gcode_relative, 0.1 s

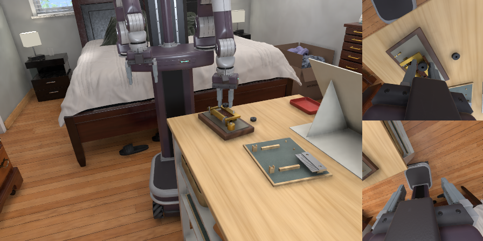R 336 -113 184, 0 0 -100, 0 -100 0, 94. L 413 213 80, 0 0 -100, 37 93 0, 32. Base. Camera 1370 23 505, -89 0 -45, 4 100 -7

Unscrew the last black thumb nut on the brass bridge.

T2 G91 G1 X0.0 Y0.0 Z0.0 A0.0 B0.0 C-12.0 S32.3
